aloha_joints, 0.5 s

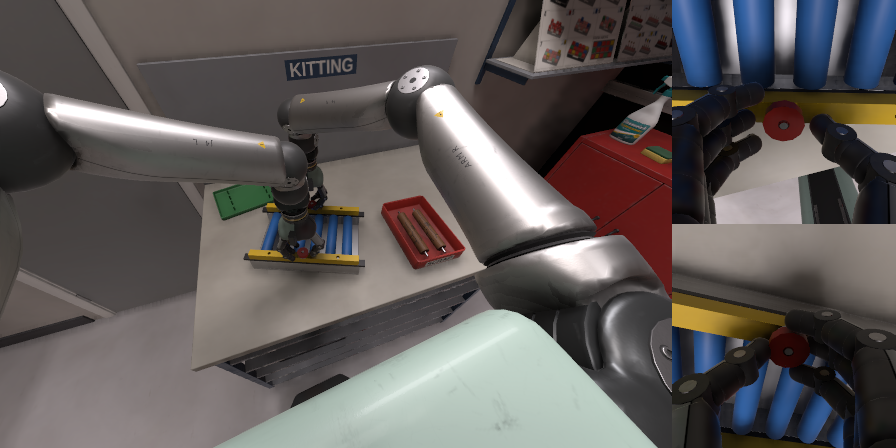R joints 104 12 -126 62 -66 27 -121, 668 -160 951, 0 0 -100, -14 -99 0, 24, tips 0 -18 144, 23 10 143, 0 23 147, -23 10 142. L joints 114 -7 -122 89 -55 24 -112, 490 -78 952, -1 0 -100, -49 -87 0, 41, tips 0 29 145, 23 -23 146, 0 -30 147, -23 -24 146. Torso joints 756. Base. Head -22 49. Camera 129 -30 1479, 60 -25 -76, -38 -93 0
[1.986, -0.126, -2.134, 1.555, -0.956, 0.422, -1.956, 0.33, 0.000, 0.029, 0.145, 0.023, -0.023, 0.146, 0.000, -0.030, 0.147, -0.023, -0.024, 0.146, 1.824, 0.217, -2.202, 1.076, -1.160, 0.479, -2.115, 0.19, 0.000, -0.018, 0.144, 0.023, 0.010, 0.143, 0.000, 0.023, 0.147, -0.023, 0.010, 0.142, 0.756, 0.000, 0.000, 0.000, -0.390, 0.856]

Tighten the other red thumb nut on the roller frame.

[1.860, -0.065, -1.965, 1.532, -1.163, 0.294, -0.960, 0.32, 0.000, 0.030, 0.145, 0.023, -0.028, 0.146, 0.000, -0.028, 0.147, -0.023, -0.027, 0.146, 1.731, 0.252, -1.981, 1.001, -1.339, 0.327, -1.103, 0.07, 0.000, -0.006, 0.140, 0.023, 0.012, 0.145, 0.000, 0.010, 0.144, -0.023, 0.011, 0.144, 0.756, 0.000, 0.000, -0.001, -0.389, 0.856]
